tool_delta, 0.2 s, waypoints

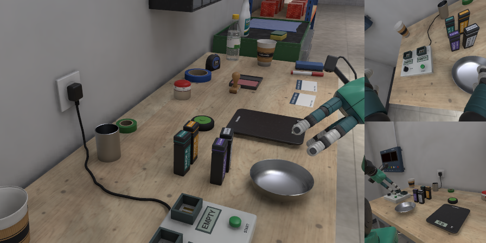R 208 299 526, -75 66 -3, 34 42 84, 126, tips 18 -101 127, 18 101 129, -18 101 129, -18 -101 129. Camera 484, 1 44 90, 100 -1 0

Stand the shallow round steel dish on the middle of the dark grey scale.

R486509515t500499500i500501500m500501500r500499500
